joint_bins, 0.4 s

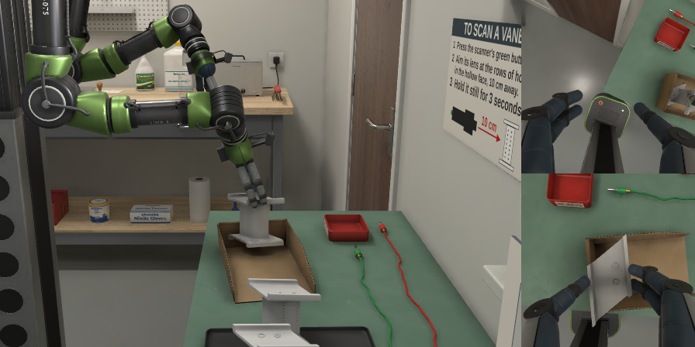R joints -1 -11 104 41 -79 77, 456 -144 967, 32 1 -95, 7 -100 2, 52, tips 0 -33 145, 12 36 147, -12 36 147. L joints -4 -21 138 33 -90 112, 375 149 1120, 23 6 -97, 26 -97 0, 72, tips 0 45 146, 12 -44 147, -12 -44 147. Torso joints 837. Base. Camera 326 -1427 1397, 11 95 -28, 99 -11 0

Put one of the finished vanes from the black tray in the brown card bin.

128 129 116 130 136 121 75 128 128 128 128 128 128 128 128 128 128 128 128 128 128 128 146 128 128 128 128 128 128 128 128 128 128 128 128 128
